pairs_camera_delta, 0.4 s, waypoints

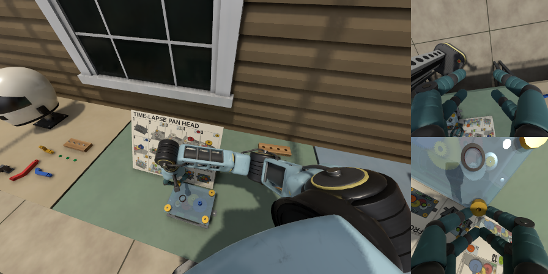R -126 177 633, -4 58 82, -95 24 -21, 16, tips 17 -17 130, 19 16 130, -19 5 128, -19 -6 128. L -500 320 122, 0 66 75, -91 -32 28, 40, tips 19 28 131, 19 -28 131, -19 -28 131, -19 27 131. Base. Head -30 48. Camera 676, 0 -67 -75

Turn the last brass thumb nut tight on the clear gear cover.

R: position x=-7 y=+8 z=-7 rotation rx=-0.2 ry=-20.0 rz=-22.4 grip=+7 thumb thumb_x=+0 thumb_y=-5 thumb_z=+0 index index_x=+0 index_y=+4 index_z=+0 middle middle_x=+0 middle_y=+5 middle_z=+0 ring ring_x=+0 ring_y=-5 ring_z=+0 | L: position x=+0 y=+1 z=-1 rotation rx=+0.1 ry=+0.0 rz=+0.0 grip=+1 thumb thumb_x=+0 thumb_y=+0 thumb_z=+0 index index_x=+0 index_y=+0 index_z=+0 middle middle_x=+0 middle_y=+0 middle_z=+0 ring ring_x=+0 ring_y=+1 ring_z=+0 | base forward=+0 left=+0 turn_left=+0.0
